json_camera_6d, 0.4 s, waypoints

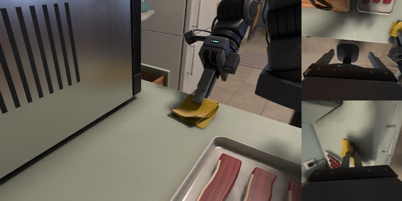R 106 -4 468, -41 90 -16, 39 33 86, 13. L 346 -84 316, -2 87 49, -82 -29 48, 110. Camera 1130, 2 -87 -49
{"right": {"position": [0.106, -0.004, 0.468], "rotation": [-0.823, -0.293, 0.486, 0.390, 0.330, 0.860], "gripper": 0.013}, "left": {"position": [0.346, -0.084, 0.316], "rotation": [-0.565, 0.399, -0.722, -0.825, -0.292, 0.484], "gripper": 0.110}}

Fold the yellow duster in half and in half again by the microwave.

{"right": {"position": [0.107, -0.014, 0.463], "rotation": [-0.823, -0.292, 0.487, 0.391, 0.329, 0.859], "gripper": 0.032}, "left": {"position": [0.346, -0.084, 0.316], "rotation": [-0.565, 0.398, -0.722, -0.825, -0.293, 0.484], "gripper": 0.110}}
